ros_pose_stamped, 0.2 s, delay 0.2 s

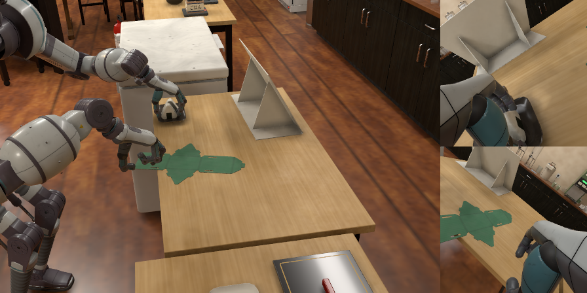R 643 -181 894, 0 0 -100, 86 51 0, 26, tips 24 26 133, 25 91 135, 8 54 93. L 581 372 795, 0 0 -100, -93 -38 0, 61, tips 21 -15 153, 30 -96 154, 6 -98 154. Base. Camera 1062 -1297 1674, -14 84 -52, 99 15 -3
right_pose: {position: {x: 0.6430, y: -0.1815, z: 0.8937}, orientation: {x: 0.494, y: 0.870, z: 0.000, w: 0.000}}
right_gripper: {position: 0.0264}
right_thumb: {thumb_x: 0.0238, thumb_y: 0.0258, thumb_z: 0.1332}
right_index: {index_x: 0.0247, index_y: 0.0909, index_z: 0.1351}
right_middle: {middle_x: 0.0084, middle_y: 0.0544, middle_z: 0.0925}
left_pose: {position: {x: 0.5805, y: 0.3717, z: 0.7954}, orientation: {x: 0.830, y: -0.558, z: -0.001, w: 0.001}}
left_gripper: {position: 0.0611}
left_thumb: {thumb_x: 0.0215, thumb_y: -0.0155, thumb_z: 0.1533}
left_index: {index_x: 0.0298, index_y: -0.0964, index_z: 0.1543}
left_middle: {middle_x: 0.0060, middle_y: -0.0975, middle_z: 0.1541}
base: {forward: 0.0000, left: 0.0000, turn_left: 0.000}

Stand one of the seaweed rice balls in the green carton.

right_pose: {position: {x: 0.6431, y: -0.1814, z: 0.8936}, orientation: {x: 0.494, y: 0.870, z: 0.000, w: 0.000}}
right_gripper: {position: 0.0262}
right_thumb: {thumb_x: 0.0238, thumb_y: 0.0262, thumb_z: 0.1333}
right_index: {index_x: 0.0247, index_y: 0.0908, index_z: 0.1352}
right_middle: {middle_x: 0.0084, middle_y: 0.0544, middle_z: 0.0927}
left_pose: {position: {x: 0.5829, y: 0.3711, z: 0.8170}, orientation: {x: 0.830, y: -0.558, z: 0.000, w: -0.001}}
left_gripper: {position: 0.0463}
left_thumb: {thumb_x: 0.0225, thumb_y: -0.0282, thumb_z: 0.1522}
left_index: {index_x: 0.0297, index_y: -0.0885, index_z: 0.1534}
left_middle: {middle_x: 0.0060, middle_y: -0.0940, middle_z: 0.1532}
base: {forward: 0.0001, left: 0.0001, turn_left: 0.000}
